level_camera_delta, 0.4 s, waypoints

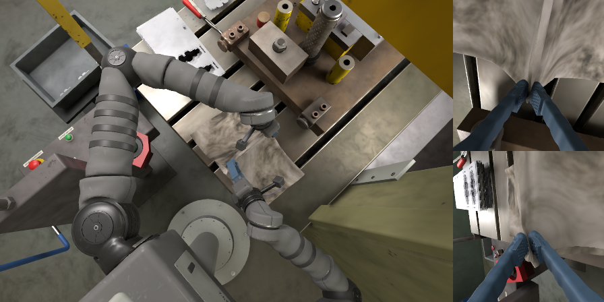R 22 843 113, -30 67 68, 55 70 -46, 2. L 135 839 229, 25 97 4, -66 14 74, 3. Camera 947, 0 98 19, 100 0 0

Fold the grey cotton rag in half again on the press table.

R498464502506499518502 L496462504501500507502
